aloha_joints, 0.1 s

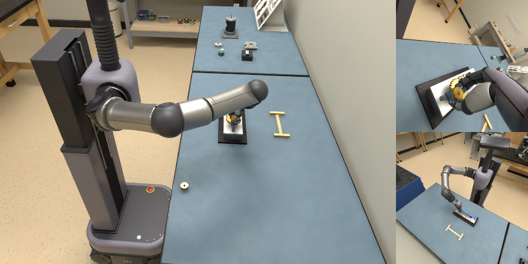R joints 115 35 67 81 147 75 103, 487 -41 101, 0 0 -100, -38 93 0, 18, tips 13 23 104, 20 55 105, 5 54 105, -9 36 47. Torso joints 675. Base. Camera 414 -879 770, -5 75 -66, 100 8 0
[2.007, 0.607, 1.165, 1.417, 2.569, 1.305, 1.795, 0.23, 0.013, 0.023, 0.104, 0.020, 0.055, 0.105, 0.005, 0.054, 0.105, -0.009, 0.036, 0.047, 0.675, 0.000, 0.000, 0.000]

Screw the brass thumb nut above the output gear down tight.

[2.002, 0.600, 1.170, 1.404, 2.571, 1.319, 1.778, 0.04, 0.013, 0.029, 0.103, 0.020, 0.051, 0.104, 0.005, 0.051, 0.104, -0.009, 0.036, 0.047, 0.675, 0.000, 0.000, 0.000]
